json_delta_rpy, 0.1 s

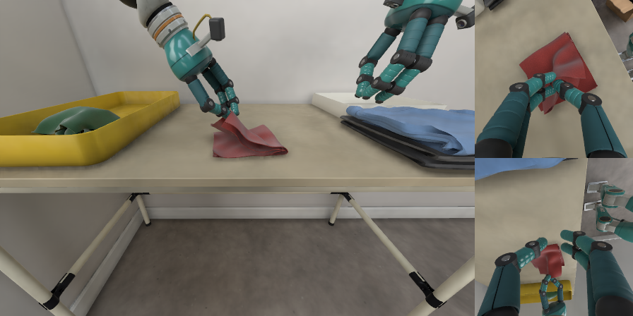R 488 -221 122, 0 26 -97, -100 8 2, 20, tips 0 -19 145, 12 18 147, -12 18 147. L 535 20 75, 8 -55 -83, -88 35 -32, 0, tips 0 6 146, 12 -4 148, -12 -3 146. Base. Head 0 29. Camera 187 0 156, 88 0 -48, 0 -100 0

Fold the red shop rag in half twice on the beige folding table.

{"left": {"position": {"x": -1.0, "y": 0.8, "z": -1.3}, "rotation": {"roll": -1.3, "pitch": -0.4, "yaw": -0.6}}}
